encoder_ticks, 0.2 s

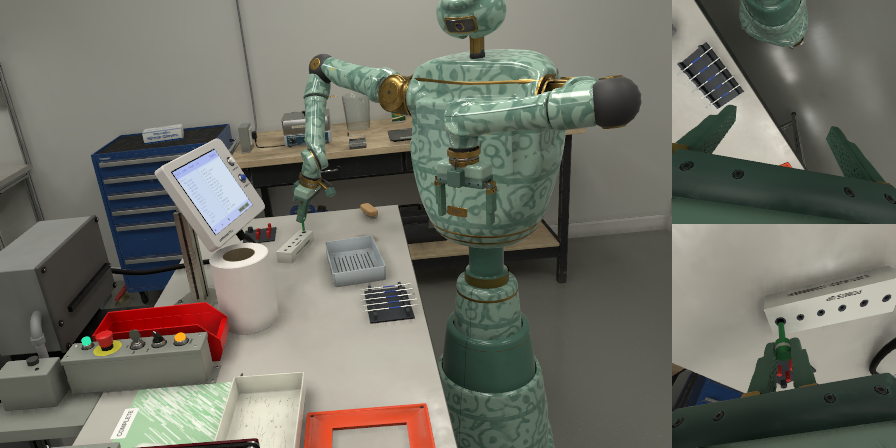R joints 20 108 -77 124 48 -48 138, 182 -562 90, 12 -33 -94, 93 36 -1, 17. L joints 107 39 -102 130 -112 96 -121, 321 134 273, 0 0 -100, 0 100 0, 110. Torso joints 485. Base. Camera 1387 790 769, -66 -66 -37, -67 73 -11
2276,3275,1167,3459,2597,1498,3620,17,3260,2497,882,3524,769,3145,675,110,485,0,0,2048

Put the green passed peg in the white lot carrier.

2275,3264,1162,3452,2587,1495,3629,0,3260,2497,882,3524,769,3145,675,110,485,0,0,2048
